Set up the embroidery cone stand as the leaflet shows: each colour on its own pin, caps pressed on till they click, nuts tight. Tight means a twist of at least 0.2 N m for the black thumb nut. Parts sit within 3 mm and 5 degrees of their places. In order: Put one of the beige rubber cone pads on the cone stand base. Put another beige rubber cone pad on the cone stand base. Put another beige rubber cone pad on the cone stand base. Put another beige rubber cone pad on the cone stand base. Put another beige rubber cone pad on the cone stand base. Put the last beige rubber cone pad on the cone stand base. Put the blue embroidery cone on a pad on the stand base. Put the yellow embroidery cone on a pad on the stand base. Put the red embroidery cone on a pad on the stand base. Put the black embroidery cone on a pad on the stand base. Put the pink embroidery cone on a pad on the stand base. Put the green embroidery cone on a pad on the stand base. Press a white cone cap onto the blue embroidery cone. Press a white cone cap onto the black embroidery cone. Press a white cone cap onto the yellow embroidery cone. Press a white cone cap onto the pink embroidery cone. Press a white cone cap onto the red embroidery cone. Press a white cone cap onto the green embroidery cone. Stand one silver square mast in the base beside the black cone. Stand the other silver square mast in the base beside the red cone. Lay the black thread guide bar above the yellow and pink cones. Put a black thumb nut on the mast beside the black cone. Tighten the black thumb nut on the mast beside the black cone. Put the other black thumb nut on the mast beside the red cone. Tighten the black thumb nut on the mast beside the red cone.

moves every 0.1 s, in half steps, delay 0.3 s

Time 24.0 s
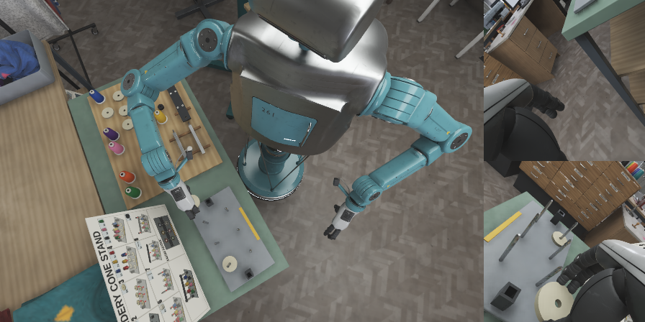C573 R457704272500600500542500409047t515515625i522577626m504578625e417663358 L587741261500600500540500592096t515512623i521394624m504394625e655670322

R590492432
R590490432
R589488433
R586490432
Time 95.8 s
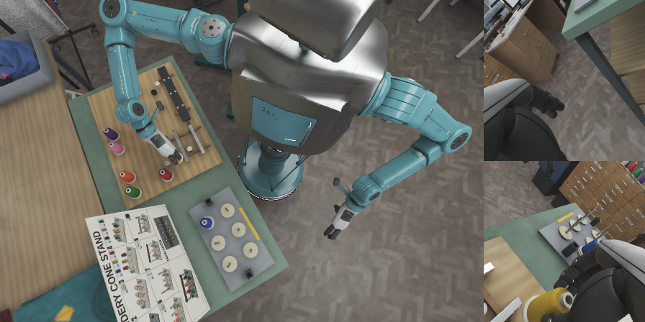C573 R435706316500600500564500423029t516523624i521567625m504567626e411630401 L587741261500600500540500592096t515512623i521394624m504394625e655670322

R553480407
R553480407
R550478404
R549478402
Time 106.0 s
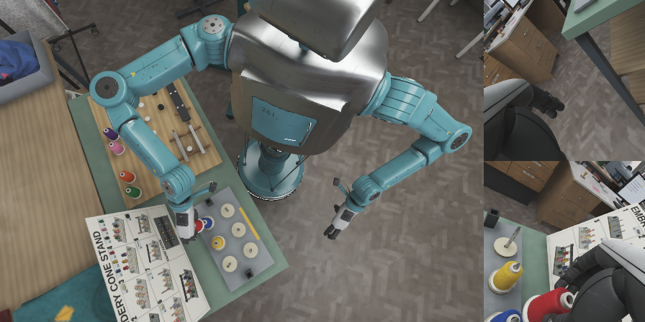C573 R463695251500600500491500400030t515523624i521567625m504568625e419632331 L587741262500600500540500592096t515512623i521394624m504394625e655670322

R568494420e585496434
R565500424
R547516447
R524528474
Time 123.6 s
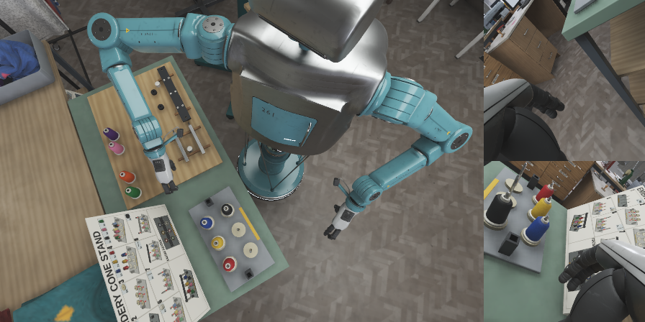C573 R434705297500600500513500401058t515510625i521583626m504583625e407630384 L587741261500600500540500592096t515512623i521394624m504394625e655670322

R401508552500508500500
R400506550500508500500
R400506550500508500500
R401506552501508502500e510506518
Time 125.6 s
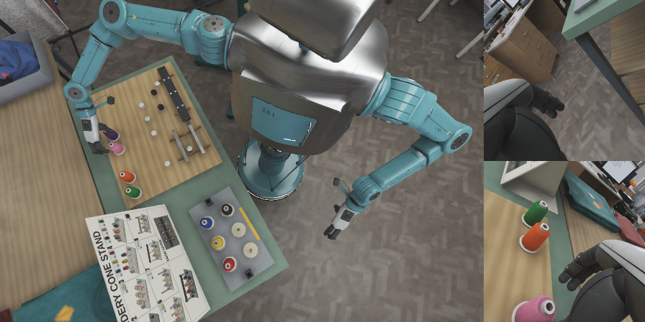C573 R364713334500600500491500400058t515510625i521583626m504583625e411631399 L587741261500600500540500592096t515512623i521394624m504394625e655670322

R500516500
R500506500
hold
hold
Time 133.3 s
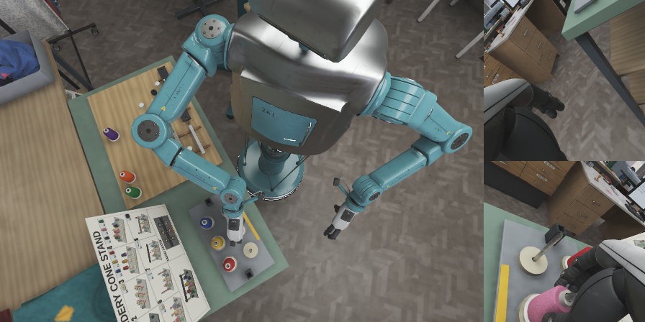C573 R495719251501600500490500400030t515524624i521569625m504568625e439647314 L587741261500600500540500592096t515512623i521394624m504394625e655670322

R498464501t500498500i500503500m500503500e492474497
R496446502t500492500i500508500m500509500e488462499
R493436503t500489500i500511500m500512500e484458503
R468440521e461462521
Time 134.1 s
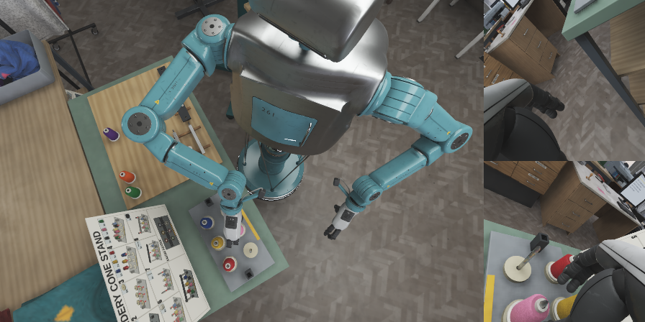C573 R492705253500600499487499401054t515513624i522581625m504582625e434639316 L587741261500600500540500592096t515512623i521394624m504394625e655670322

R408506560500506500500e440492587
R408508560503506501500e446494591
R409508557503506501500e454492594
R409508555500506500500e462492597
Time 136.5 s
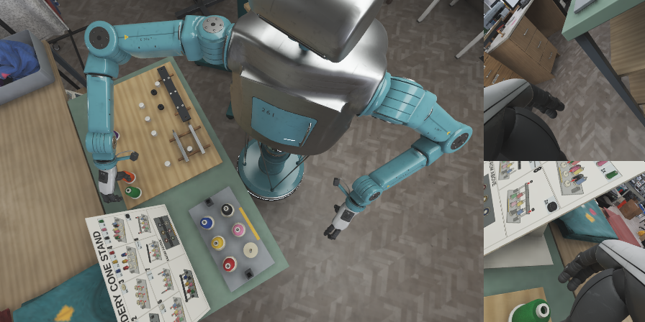C573 R389709286500600500466500406058t515510624i522583625m504583625e406630375 L587741261500600500540500592096t515512623i521394624m504394625e655670322

R497546499
R498554501
R498546501
R498532501
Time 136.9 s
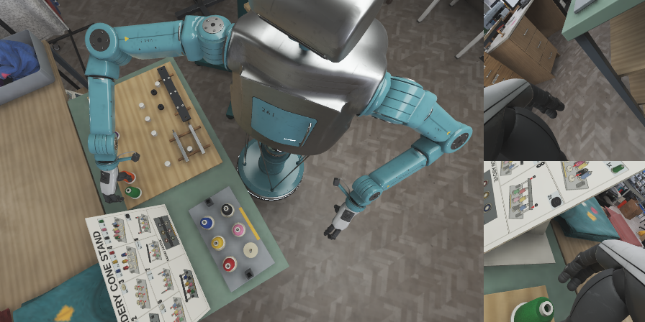C573 R389712286500600500466500406058t515510624i522583625m504583625e406632373 L587741261500600500540500592096t515512623i521394624m504394625e655670322

R500518500
hold
hold
hold
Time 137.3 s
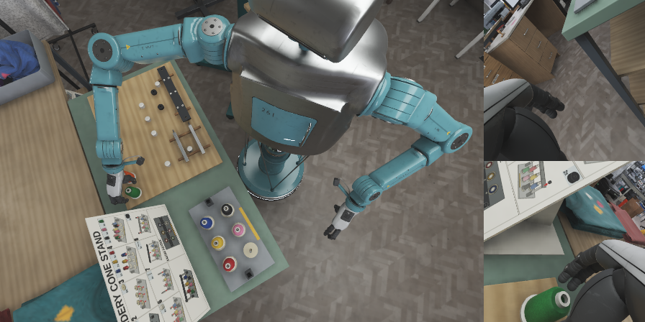C573 R389721286500600500466500406058t515510624i522583625m504583625e407635370 L587741261500600500540500592096t515512623i521394624m504394625e655670322

hold
Rt500503500i500497500m500497500
Rt500509500i500492500m500492500
Rt500512500i500488500m500488500
Rt500511500i500488500m500488500
Rt500510500i500488500m500488500
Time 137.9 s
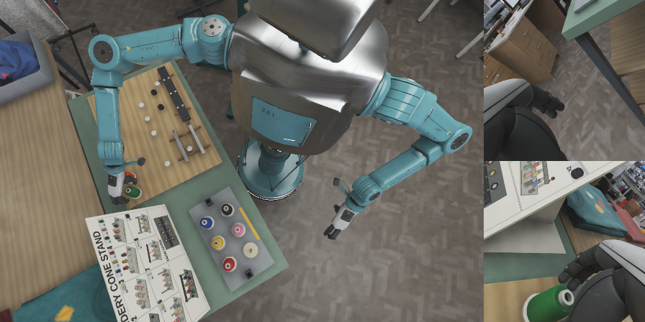C573 R389722286500600500466500406055t515512624i522581625m504582625e407635370 L587741261500600500540500592096t515512623i521394624m504394625e655670322

Rt500509500i500495500m500495500
R500496500t500497500i499500500m500495500
R500480500t500504499i499496499m500499499
R504458498t501509498i499492498m501497499
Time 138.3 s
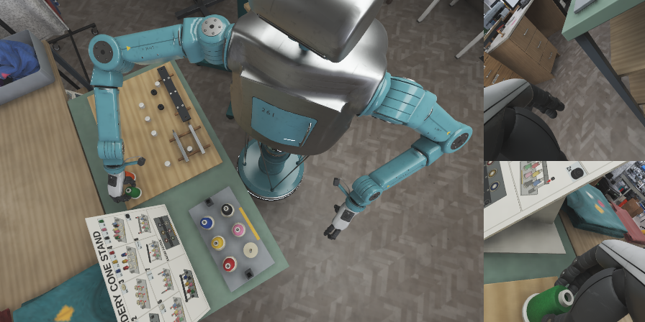C573 R389722286500600500466500406031t515522625i522569626m504568626e407635370 L587741261500600500540500592096t515512623i521394624m504394625e655670322

R523436503t501513497i500491498
R547424512t501510498i500493498
R573436523t501511498i500492498m500496499
R593458527t501512498i499491498
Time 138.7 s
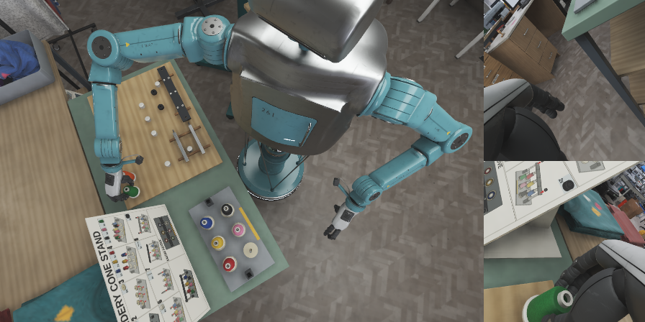C573 R390716286500600500466500406030t515522625i521568626m504567625e406634371 L587741261500600500540500592096t515512623i521394624m504394625e655670322

R604472522500500500500t501514497i499490498m500495498
R607474514t501515497
R607478501e497492484
R607480486e497494453
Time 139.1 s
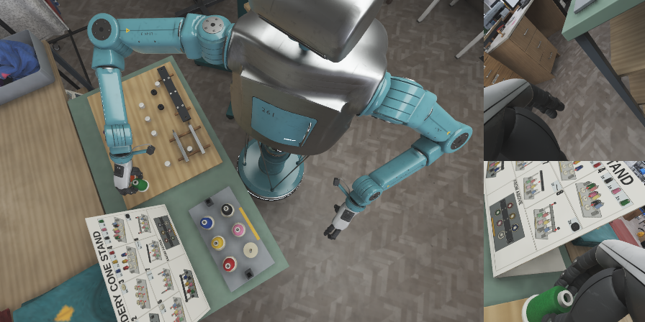C573 R406704291499600500466500406030t515523625i521568626m504567626e407631381 L587741262500600500540500592096t515512623i521394624m504394625e655670322

R605482465e498498425
R601484451e503500403
R595486439e510496389
R593490433e520498382
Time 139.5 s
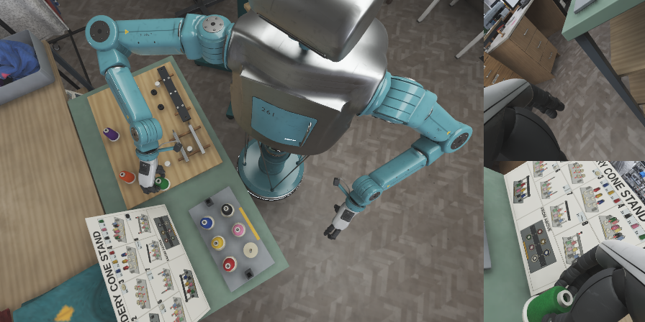C573 R426700291499600499465499406029t515523625i521568626m504566625e406630378 L587741262500600500540500592096t515512623i521394624m504394625e655670322

R592490431e531500382
R590490432e539500389
R590488432e549500393
R590490432e556500399
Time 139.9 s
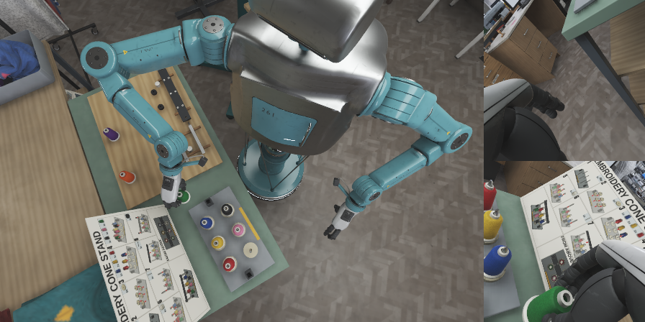C573 R449697277500600500465500406029t515523625i521568626m504566625e408630356 L587741261500600500540500592096t515512623i521394624m504394625e655670322

R588490431e565498404
R588490431
R590490432
R593494433
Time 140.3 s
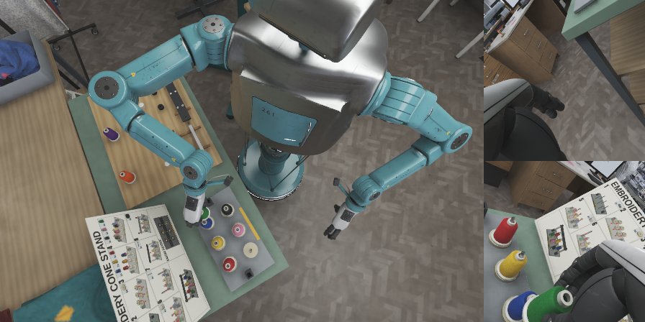C573 R468695262500600500466500406029t515523625i521568626m504566625e418630333 L587741262500600500540500592096t515512623i521394624m504394625e655670322

R590492432e588502431
R589490433e588498442
R587492436e593502448
R583502440e591510458
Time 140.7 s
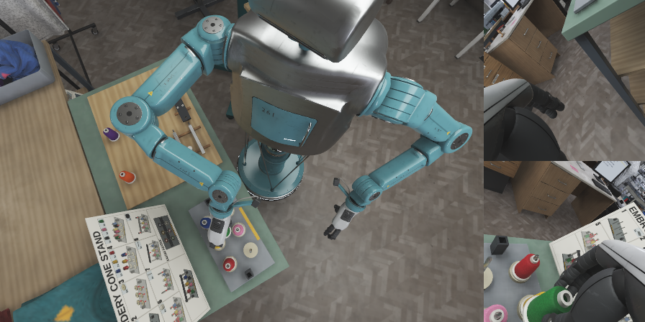C573 R487693247500600501465500406029t515523625i521568626m504566625e434631315 L587741261500600500540500592096t515512623i521394624m504394625e655670322

R556518458
R527530477
R506524493
hold
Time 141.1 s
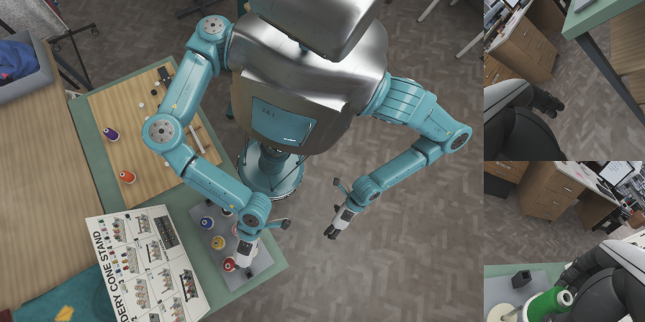C573 R503692236500600501465501406029t515523625i521568626m504566625e454631303 L587741262500600500540500592096t515512623i521394624m504394625e655670322

hold
hold
R498510501496500495500
R496520502492500492500
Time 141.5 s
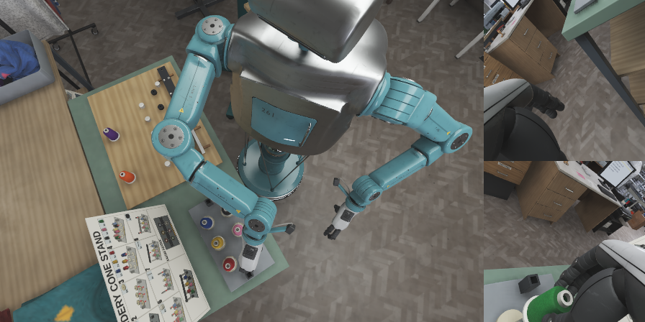C573 R506696233500600500466500406029t515523625i521568626m504566625e459634302 L587741261500600500540500592096t515512623i521394624m504394625e655670322

R496528502495500493500
R498532501
R500548500
R500562500e512530501
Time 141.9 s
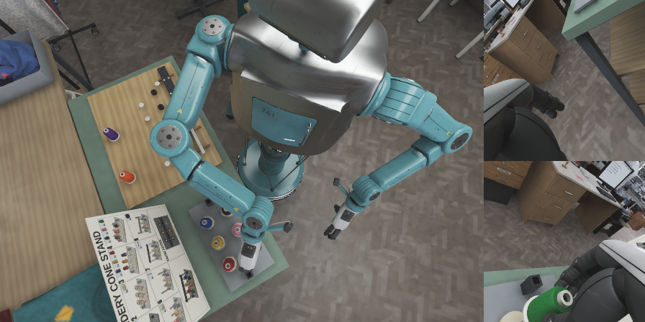C573 R506698233502600497466498406029t515523625i521568626m504566625e457636303 L587741261500600500540500592096t515512623i521394624m504394625e655670322

R498566501e514532503
R498560501e512532503
R500548500t502514497m500496499e510526502
R500532500
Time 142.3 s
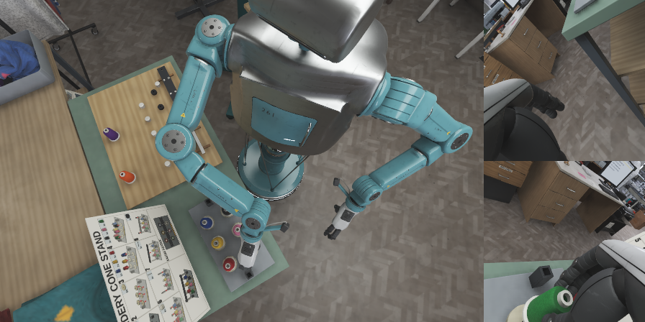C573 R506710233504600497466498406029t515523625i521568626m504566625e458642303 L587741261500600500540500592096t515512623i521394624m504394625e655670322

R499514498
hold
hold
hold
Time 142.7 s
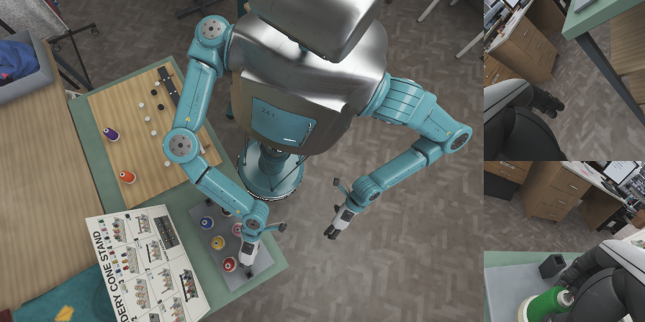C573 R506719233504600497466498406029t515523625i521568626m504566625e460647304 L587741261500600500540500592096t515512623i521394624m504394625e655670322

hold
R500500500500498500500t501511498i500493498m500497499
R498500501500496500500t500504500i500497500m500499500
R498500501500494500500t500499500i500501500m500501500
R500496500500494500500t500499500i500501500
R500482500t500498500i500502500m500502500
R500462500t500498500i500502500m500503500
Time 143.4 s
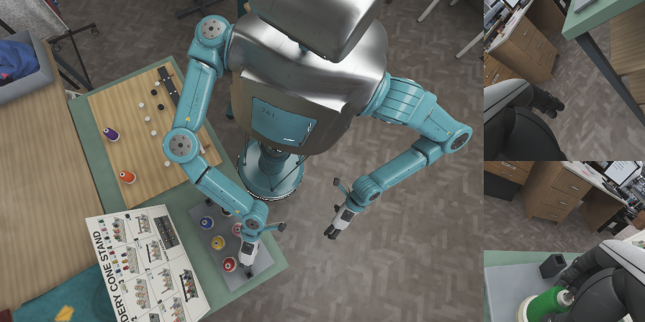C573 R506719233504600497467498406030t516522625i521568626m504566625e460647304 L587741261500600500540500592096t515512623i521394624m504394625e655670322

R499442503t500495500i500507500m500507500
R495432509500498500500t500491500i500511500m500512500
R481424526501488502500t500494499i500509499e452446510
R462426547501478502500
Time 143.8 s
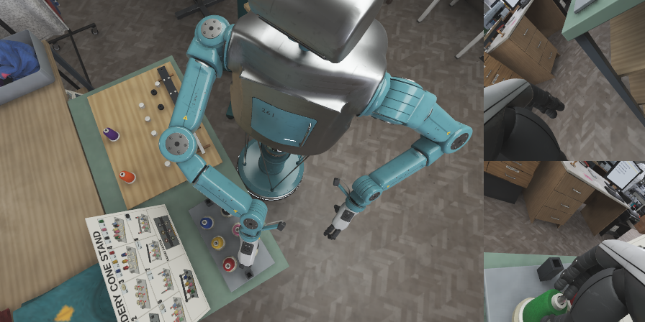C573 R506715233504600497469498405034t516520625i521570626m504569626e458645304 L587741261500600500540500592096t515512623i521394624m504394625e655670322

R445448568501474502500
R432474580501474502500
R429488583501476502500e404478570
R428492584503478501500e410478579
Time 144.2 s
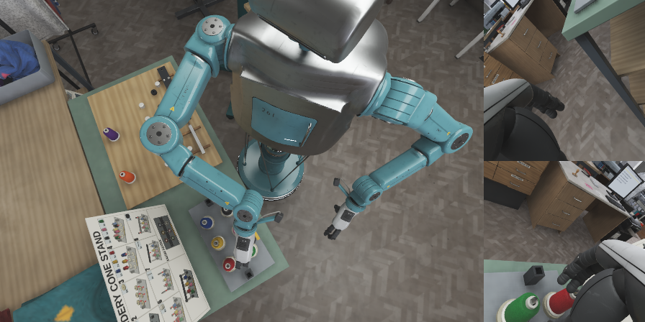C573 R502700238503600497477498403052t516513624i521580625m504580626e448635306 L587741261500600500540500592096t515512623i521394624m504394625e655670322

R428494586503478501500e418480586
R427494589503478501500e422484597
R427492587503478501500e427482608
R424490586503478501500e436480618
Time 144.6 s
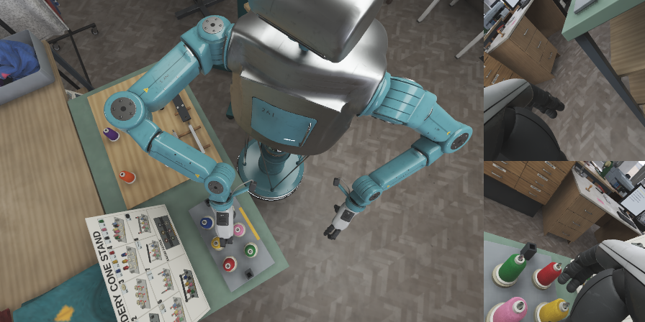C573 R487695255502600497495497400053t516513624i522581625m504581626e428630321 L587741261500600500540500592096t515512623i521394624m504394625e655670322

R426490585503478501500
R427494589503476501500
R430496590503476501500
R433496591503478501500
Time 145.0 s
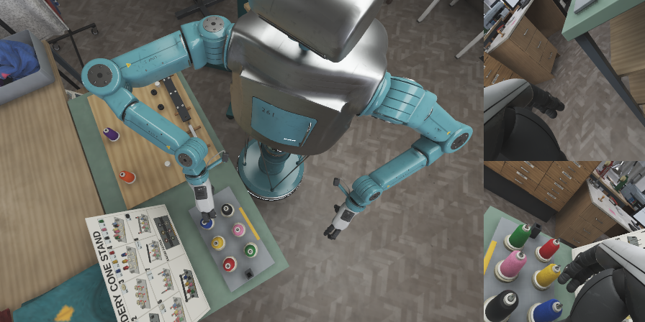C573 R472693274502600498510498401053t516513624i521581625m504581626e413627343 L587741261500600500540500592096t515512623i521394624m504394625e655670322

R435498592503478501500
R435502592500478500500
R437504591500480500500
R438504593503482501500
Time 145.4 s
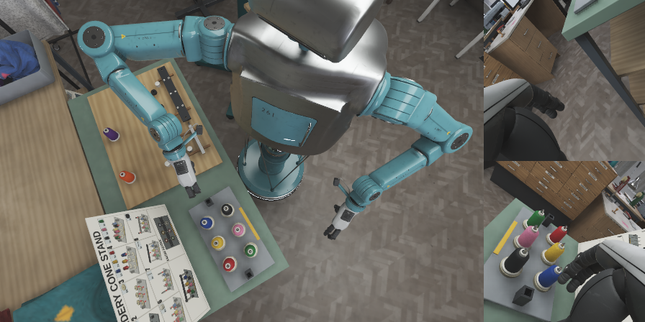C573 R457692292501600499527498404053t516513624i521581625m504581626e406626372 L587741261500600500540500592096t515512623i521394624m504394625e655670322

R442504593503484501500
R442506593503490501500e557530610
R445508594503494501500e564532601
R446508596502494499500e568526590
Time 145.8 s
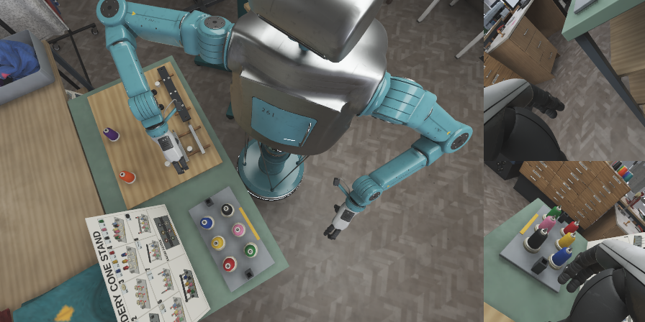C573 R444692312501600499541498409053t516513624i521581625m504581626e411630401 L587741262500600500540500592096t515512623i521394624m504394625e655670322

R447510599502492499500e571524578
R449512603503492501500
R452512604503494501500
R451514607503494501500
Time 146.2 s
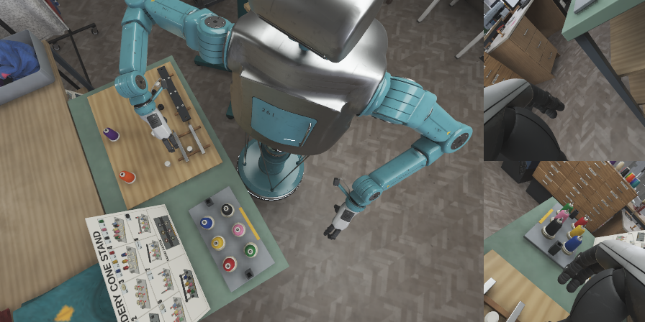C573 R433693331501600499546498411053t516513624i521581625m504581626e425636422 L587741262500600500540500592096t515512623i521394624m504394625e655670322

R450512605503494501500e555508537
R450514605503494501500e547510527
R450514605502494499500
R452516604502494499500
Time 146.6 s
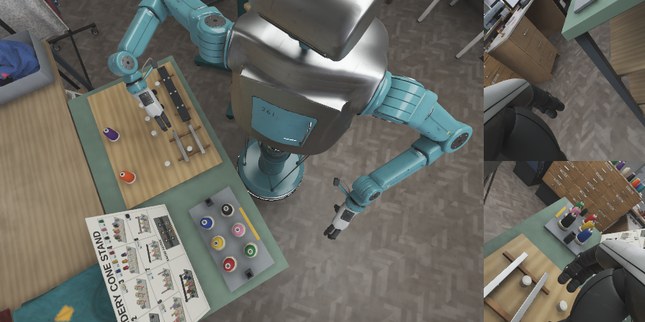C573 R423695353500600498551498414053t516513624i521581625m504581626e440639435 L587741262500600500540500592096t515512623i521394624m504394625e655669322

R454516605503494501500
R455514607503494501500
R454514605503494501500
R455518602503492501500
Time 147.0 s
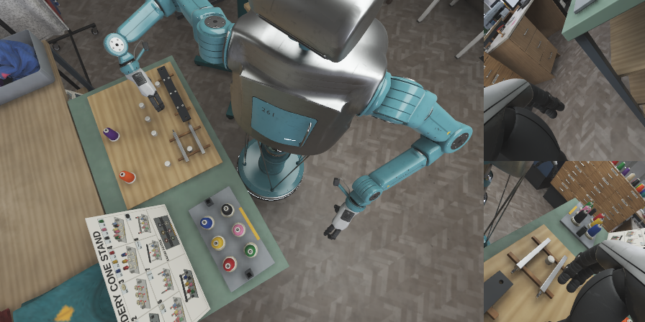C573 R413698374501600498555498416053t516513624i521581625m504581626e448641440 L587741261500600500540500592096t515512623i521394624m504394625e655670322

R455520602504492500500e488506492
R455522601504494500500e477504488
R462544589503494501500e473512483
R472564571503492501500
